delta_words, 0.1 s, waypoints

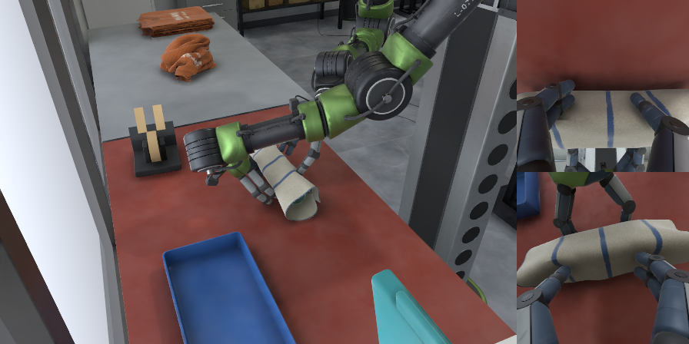R 62 555 846, -54 82 -19, -25 6 97, 90, tips 0 -54 145, 12 53 147, -12 53 146. L -6 607 820, 59 78 21, -25 -6 97, 79, tips 0 49 146, 12 -48 147, -12 -48 147. Base. Camera 635, -2 57 82, 100 4 0

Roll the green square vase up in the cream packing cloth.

R left 19 up 1 near 7 tipaway 0 close 1t500500500i500499500m500501501 L left 34 up 2 near 12 tipnear 2 cw 1 tipleft 6 open 1t500501500i500500500m500501500 B500500500
